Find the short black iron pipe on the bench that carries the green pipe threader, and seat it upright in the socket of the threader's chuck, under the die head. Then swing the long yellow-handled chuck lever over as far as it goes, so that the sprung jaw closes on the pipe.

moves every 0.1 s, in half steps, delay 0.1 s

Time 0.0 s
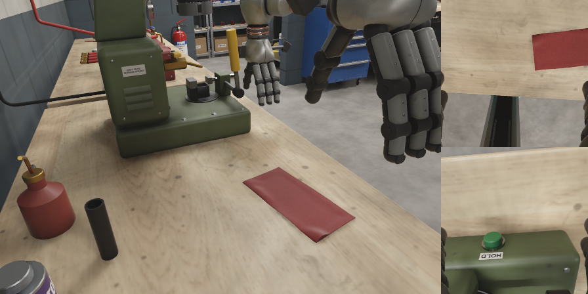C529 R525568461501600497534497406126t500425645i523574647m500574647r477574647e592484505 L535531326500600502466498594126t500576645i523426647m500426647r477426647e592480265

hold
R504498489494504499500t500502501i500499500m500499500r500499500
R513494469483512497500t500506502i500497501m500497501r500497501
R523490447470522493500t500502500i500499500m500499500r500499500
R530486426459530489500t500506502i500497501m500497501r500497501
R530486416453536488500t500499498i500499499m500499499r500499499
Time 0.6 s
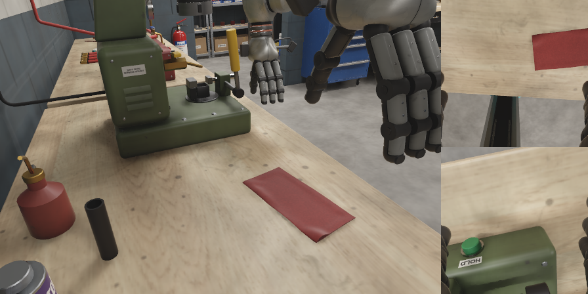C529 R529566449503597477519477405126t500428646i523572647m500572647r477572647e594484506 L535531326500600502466498594126t500576645i523426647m500426647r477426647e592480264

R530488416451536486500t500501500i500499500m500499500r500499500
R526486416451536484500t500507502i500497501m500497501r500497501
R522486415452536482500t500500499i500498500m500498500r500498500
R515490412452534482500t500502499i500496500m500496500r500496500
R511494411452534482500t500501498i500497499m500497499r500497499
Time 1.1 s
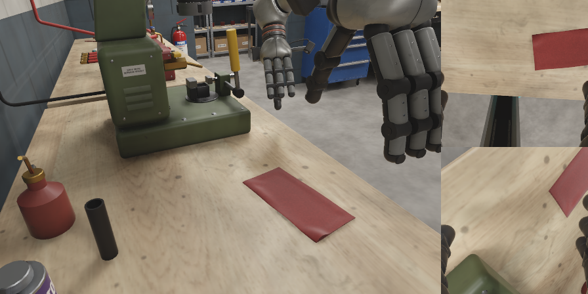C529 R536563425501577437482438424118t500432646i523568648m500568648r477568648e597486508 L535531326500600502466498594126t500576645i523426647m500426647r477426647e592480264

R508498409452532480500i500497499m500497499r500497499
R504502406450530478500t500503499i500496499m500496499r500496499
R500502405451530476500i500496500m500496500r500496500
R497502403453530476500t500504500i500495500m500495500r500495500
R494500406455528473500t500508500i500495500m500495500r500495500
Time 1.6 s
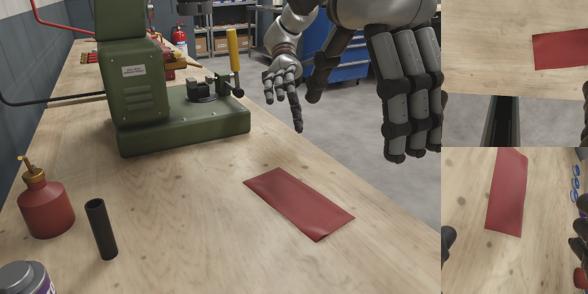C529 R537562398492544410450421466109t500435645i523562647m500562647r477562647e593502508 L535531326500600502466498594126t500576645i523426647m500426647r477426647e592480265

R488500411454528471500t500504500i500495500m500495500r500495500
R481500416458526469500t500508500i500495500m500495500r500495500
R472500420461524464500t500507500i500495500m500495500r500495500
R456500420465522460500t500509500i500495500m500495500r500495500
R439502419472520456500t500508500i500495500m500495500r500495500
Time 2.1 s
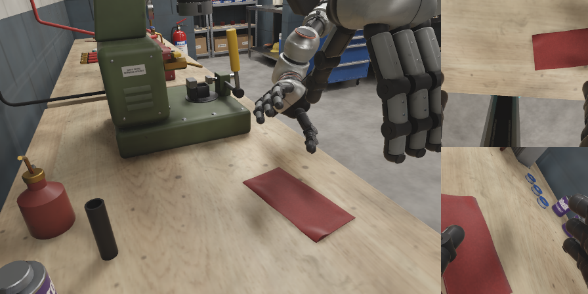C529 R528561373478512403420441511090t500446645i523554647m500554647r477554647e584528500 L535531326500600502466498594126t500576645i523426647m500426647r477426647e592480265

R421500422480518453500t500507500i500491500m500491500r500491500
R402498430487516449500t500507500i500495500m500495500r500495500e417508433
R390500440492520453500t500506500i500491500m500491500r500491500
R382504452492526457500t500506500i500495500m500495500r500495500
R378510464490536463500t500506500i500495500m500495500r500495500
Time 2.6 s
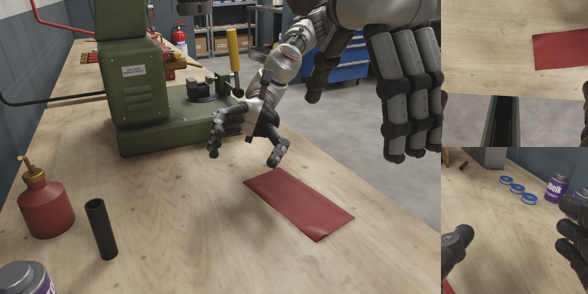C529 R503560357467513406407479530074t500453645i523545647m500545647r477545647e563530482 L535531326500600502466498594126t500576645i523426647m500426647r477426647e592480265

R379514472489546471500t500502500i500499500m500499500r500499500
R386518477489552482500t500503500i500495500m500495500r500495500
R399522479488556490500t500498500i500497500m500497500r500497500
R424522483489550496500t500500499i500499500m500499500r500499500e466512431
R449518487492540501500t500510499i500496500m500496500r500496500
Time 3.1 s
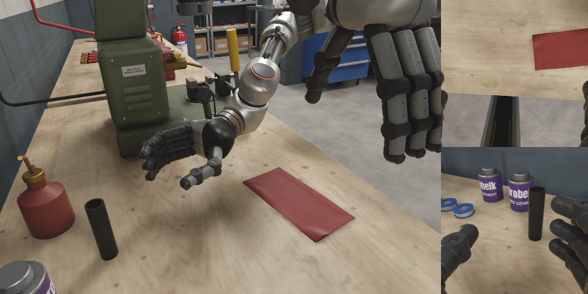C529 R474565351432509427427499568068t500455645i523541647m500541647r477541647e548524462 L535531326500600502466498594126t500576645i523426647m500426647r477426647e592480265

R472512493496526501500t500503500i500499500m500499500r500499500
R489504498498512500500t500505500i500496500m500496500r500496500
Rt500498500i500501500m500501500r500501500
hold
Rt500500501i500499500m500499500r500499500
R493504493t500501500i500499500m500499500r500499500
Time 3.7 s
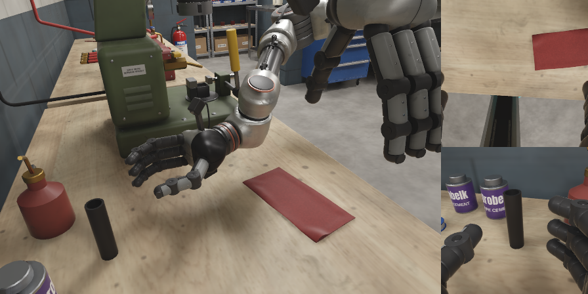C529 R470566350424508435435500576063t500459645i523539647m500539647r477539647e547526458 L535531326500600502466498594126t500576645i523426647m500426647r477426647e592480265

R483506485t500501500i500499500m500499500r500499500
R471510473
R461516460t500505500i500497500m500497500r500497500
R454518455t500503500
R454518455t500505500i500495500m500495500r500495500
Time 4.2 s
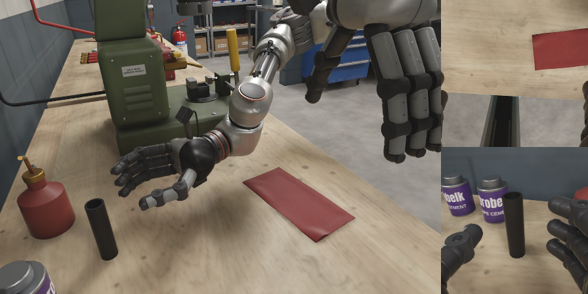C529 R463569343424507435435500576059t500461645i523538647m500538647r477538647e544530447 L535531326500600502466498594126t500576645i523426647m500426647r477426647e592480265

R461514462t500505500i500495500m500495500r500495500
R472512470t500505500i500495500m500495500r500495500
R485508482t500505500i500495500m500495500r500495500
R493502493t500502500i500499500m500499500r500499500
Rt500507498i500497499m500497499r500497499
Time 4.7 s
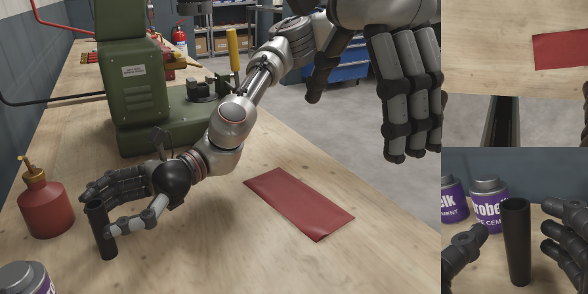C529 R455572335424507435435500576046t500467645i523531647m500531647r477531647e542533437 L535531326500600502466498594126t500576645i523426647m500426647r477426647e592480265

Rt500503500i500497500m500497500r500497500
Rt500505500i500495500m500495500r500495500
Rt500504500
Rt500504500i500495500m500495500r500495500
Rt500505500i500495500m500495500r500495500
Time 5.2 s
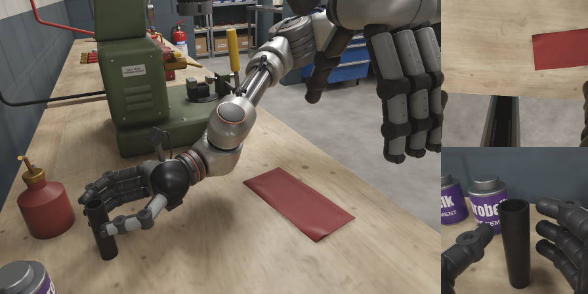C529 R455572335424508435435500576037t500473645i523527647m500527647r477527647e542533437 L535531326500600502466498594126t500576645i523426647m500426647r477426647e592480264

Ri500495500m500495500r500495500
Rt500504500i500495500m500495500r500495500
Rt500504500i500495500m500495500r500495500
Rt500504500i500495500m500495500r500495500
Rt500504500i500495500m500495500r500499500
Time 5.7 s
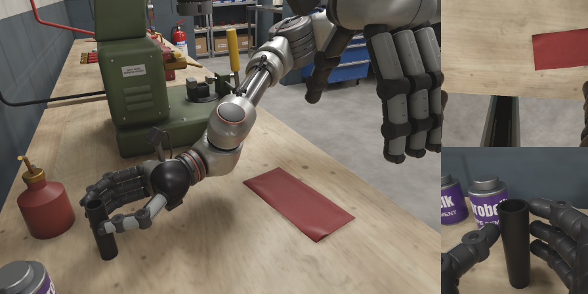C529 R455572335424508435435500576025t500478645i523520647m500520647r477521647e542533437 L535531326500600502466498594126t500576645i523426647m500426647r477426647e592480264

Rt500499500i500495500m500500499
Rt500504498i500498499m500498499r500497499
Rt500510496i500496498m500495498r500494498
Rt500516494i500495497m500492498r500491497
Ri500494498
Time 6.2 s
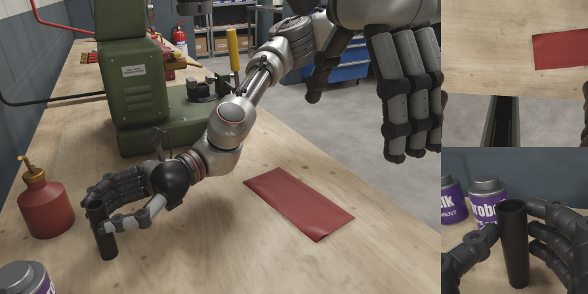C529 R455572335424508435435500576022t500479644i523517646m500519646r477519646e542533437 L535531326500600502466498594126t500576645i523426647m500426647r477426647e592480264

hold
hold
Rt500510497i500495499m500495499r500494499
Rt500503500i500499500m500498500r500498500
Rt500499500i500501500m500501500r500501500
Rt500499500i500501500m500501500r500501500
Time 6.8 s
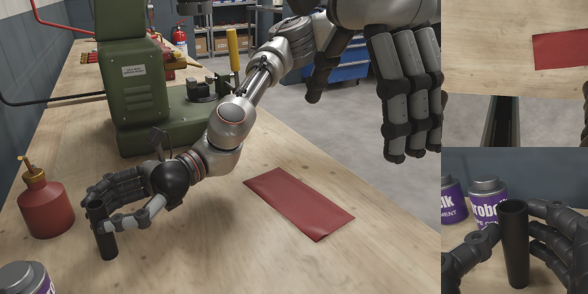C529 R455572335424508435435500576022t500479645i523518647m500519647r477520647e542533437 L535531326500600502466498594126t500576645i523426647m500426647r477426647e592480264

Rt500498499i500502499m500502499r500502499
Rt500498500i500502500m500503500r500503500
Rt500495500i500506500m500505500r500505500
Rm500505500
hold
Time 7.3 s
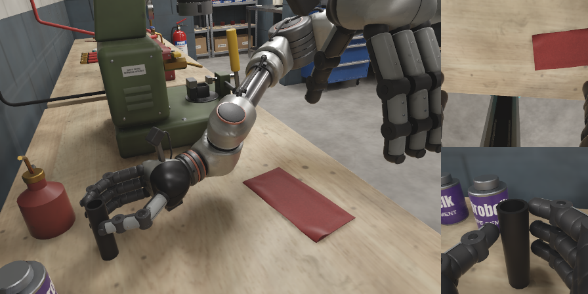C529 R455572335424508435435500576032t500475644i523523646m500524647r477524647e542533437 L535531326500600502466498594126t500576645i523426647m500426647r477426647e592480264

hold
R500500502i500501500
R503500504i500501500
R503500504
R502500502
Ri500499500r500499500
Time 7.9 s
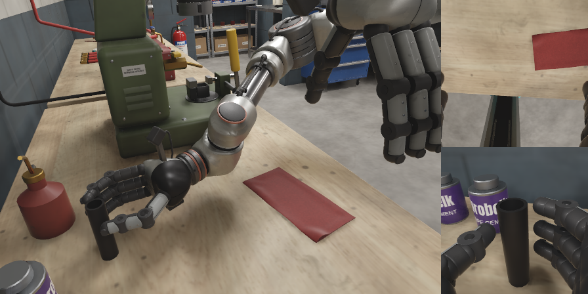C529 R455572336424508435435500576035t500473645i523526647m500526646r477526647e542533437 L535531326500600502466498594126t500576645i523426647m500426647r477426647e592480264

Rt500504500i500495500m500495500r500495500
hold
Ri500495500r500495500
Rt500504500i500495500m500495500r500495500
Rt500504500i500495500m500496500r500495500
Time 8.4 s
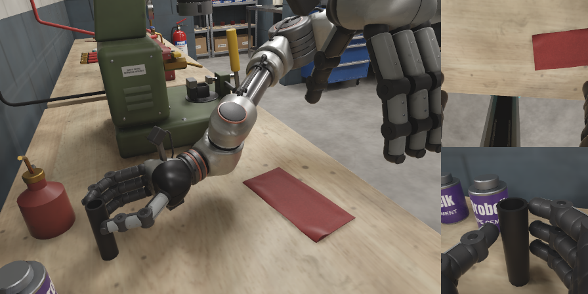C529 R455572336424508435435500576027t500477644i523520647m500521646r477520647e542533437 L535531326500600502466498594126t500576645i523426647m500426647r477426647e592480264

Rt500504500i500495500m500496500r500495500
Rt500499500i500499500m500500501r500499500
Rt500506498i500498499m500498499r500497499
Rt500511496i500495498m500495498r500494498
Rt500516494i500493497m500492497r500492497
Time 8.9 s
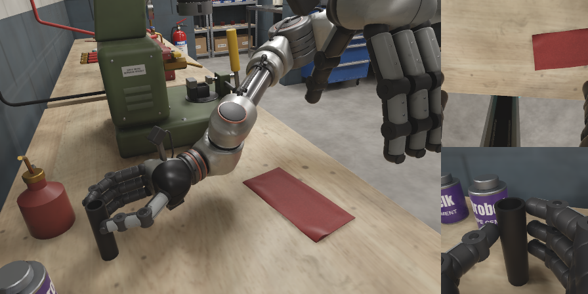C529 R455572336424508435435500576023t500478645i523518647m500519647r477519647e542533437 L535531326500600502466498594126t500576645i523426647m500426647r477426647e592480264

R500500500t500514495
Rt500514495i500492498r500491497
hold
Ri500493498
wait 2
R500486500 L500500498506496499500
R502470500 L502502498514490498500
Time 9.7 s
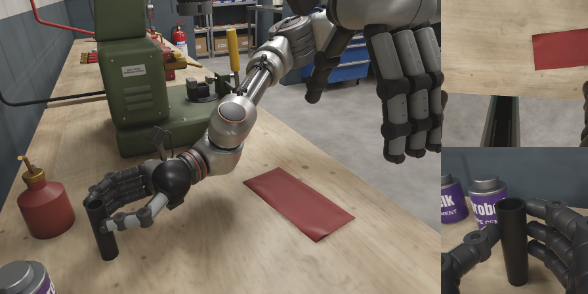C529 R455571336424508435435500576022t500479644i523517646m500518646r477518647e542532438 L535531326500600504465497594126t500576645i523426647m500426647r477426647e592481264

R506450501500498500500 L501502494522484496500
R515436505500496500500 L501502494528480495500t500499500
R531434515500490500500 L501500494532478494500t500496502i500502501m500502501r500502501
R547442522500484500500 L503502493532478494500t500498500i500502500m500502500r500502500
R560456532500480500500 L501502496530478495500t500497502i500502501m500502501r500502501
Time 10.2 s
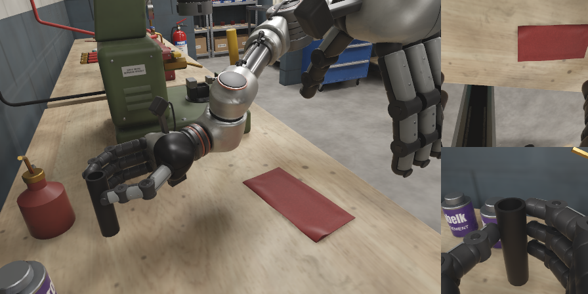C529 R460558338427508432432500573022t500479644i523517646m500518646r477518647e542520448 L535531324502597526450478584126t500574645i523427647m500427647r477427647e596489253

R571466536500478500500e521470575 L500502498530478495500t500492503i500504502m500504502r500504502
R576470538500478500500e525466575 L500502498532478494500t500497499i500503499m500503499r500503499
R576470538500478500500e528472570 L501504496532478494500i500503499m500503499r500503499
R578472537500476500500 L501504494531478493500
R578474537500476500500 L499502496531478493500t500499498i500503499m500503499r500503499
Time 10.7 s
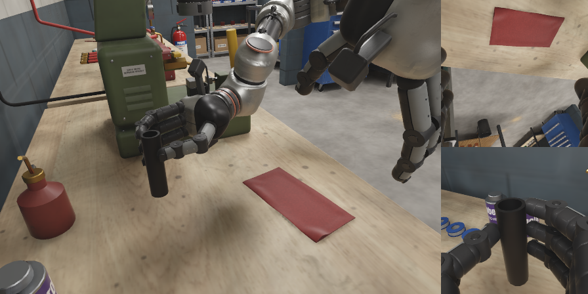C529 R480549348442508419419500559022t500479644i523517646m500518646r477518647e549513468 L535532324498585552433460562119t500569646i523432647m500432647r477432647e601500243

R578470537498478500500 L498502498529478493500t500498500i500504500m500504500r500504500
R578472537498478500500e543492561 L498502498529478493500t500496500i500505500m500505500r500505500
R576472538500476500500e548494563 L498502498529478493500t500496500i500505500m500505500r500505500
R576470538500476500500 L498502498530478495500i500505500m500505500r500505500
R576472538500478500500 L494504501529476493500t500497500i500505500m500505500r500505500
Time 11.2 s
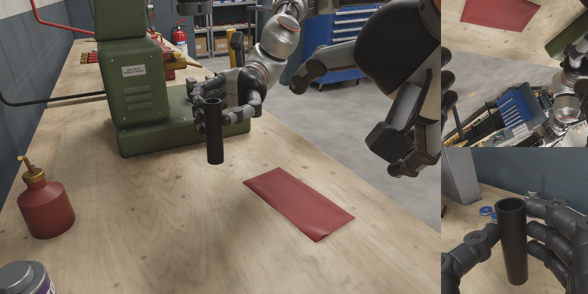C529 R504540359461508408408501539022t500479644i523517646m500518646r477518647e561511485 L534532323488566574418451531109t500565645i523439647m500439647r477439647e608512235

R573470534498478500500 L492504503529476493500t500497500i500504500m500504500r500504500
R562476528498482500500 L493504505523482494500t500497500i500503500m500503500r500503500
R547484522500488500500 L492502503516486497500t500497500
R526492510500492500500 L496500503510492498500t500496500
R508498501 Lt500497500i500502500m500502500r500502500
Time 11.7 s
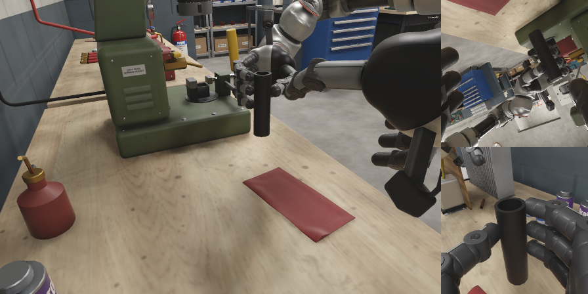C529 R518535366473508404404501527022t500479644i523517646m500518646r477518647e573516495 L532533324479553582413452509101t500561645i523442647m500442647r477442647e612520232

Lt500493501i500505501m500505501r500505501
Lt500501500i500501500m500501500r500501500
Lt500500499i500499500m500499500r500499500 B500500499
B500500492
B500500478
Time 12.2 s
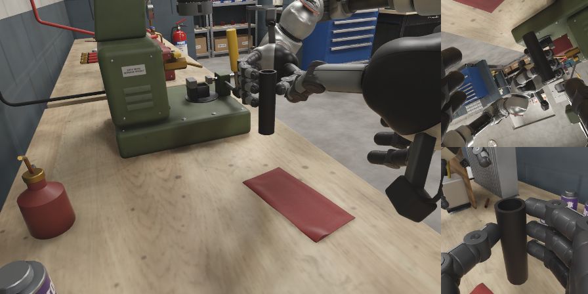C529 R518535367473508404404501527022t500479644i523517646m500518646r477518647e574516496 L532533325479552583413452509097t500559645i523444647m500444647r477444647e611520233

B500500462
B500500449
B500500439
Ri500493497m500494499 B500500433
B500500431
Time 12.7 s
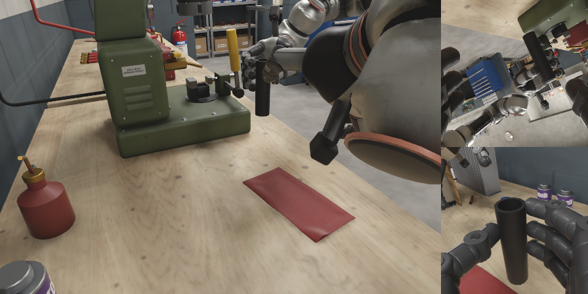C529 R520535393457507410410501543022t500479644i523517646m500518646r477518647e601516512 L527533350494552585416452524098t500559645i523443647m500443647r477443647e586520247

B500500432
B500499437
B500499445
B500500457
B500500471
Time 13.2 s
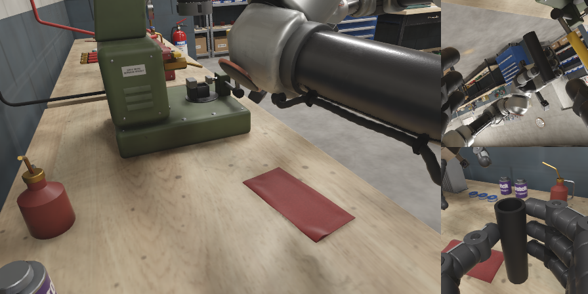C529 R531535428437507423422501563021t500479644i523517646m500518647r477517647e635516524 L527533384514552584424452543098t500559645i523443647m500443647r477443647e561520269

B500500487
hold
hold
hold
hold
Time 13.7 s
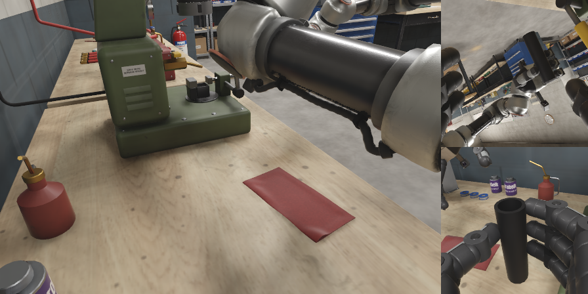C529 R533535432434508425425501566022t500479644i523517646m500518647r477517647e638516525 L527533389517552584425452545098t500559645i523443647m500443647r477443647e559520271

R491500518 L498500511505494495500t500499500i500501500m500501500r500501500
R480500536t500513496m500495499r500493498 L491500520510486490500t500496501
R470500558502504498500t500511496i500495498m500496498r500494498 L487500533515478483500t500497500i500502500m500502500r500502500
R462500574502506498500i500495499m500496499r500495498 L485500541521474478500i500501500m500501500r500501500
R459500576504508497500t500510497 L485502543523470478500t500496500i500502500m500502500r500502500
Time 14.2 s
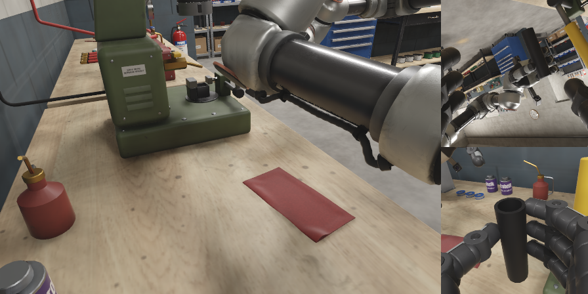C529 R528535442433509426426501567022t500479644i523517646m500518647r477517646e640520525 L525532394511543590416456532094t500556645i523444647m500444647r477444647e560525273

R456502573504508497500i500495499m500496499 L485502543523468478500t500497500i500504500m500504500r500504500
R449500568504508499500t500509497 L485502543523468478500t500497500i500505500m500505500r500505500
R444502561504508497500r500495499 L484504546523468478500t500495500i500507500m500507500r500507500
R438502551504508497500 L484502549520468476500t500491500i500505500m500505500r500505500
R434504542502508498500r500496499e455502488 L486500549520468476500t500491500i500507500m500507500r500507500
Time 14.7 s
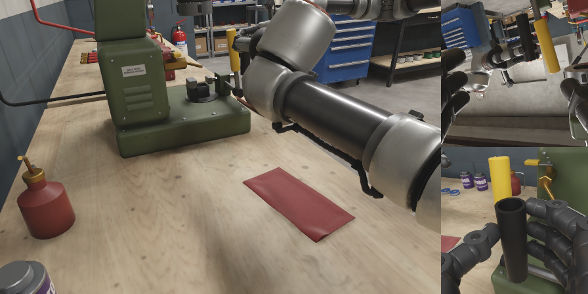C529 R514536460429512431431500572022t500479644i523518646m500518647r477517646e635523523 L520533407491524597404473498084t500552645i523450647m500450647r477450647e560533277

R427504533502508498500m500497499e446504483 L484500549520468476500t500492500
R421502524504508497500i500495499 L482502550520470474500t500494500i500505500m500505500r500505500
R419502514 L481502552520470474500t500495500i500505500m500505500r500505500
R422500509502504500500 L480500550520470476500t500501500i500505500m500505500r500505500
R438502507 L485500541517476481500t500499500i500504500m500504500r500504500
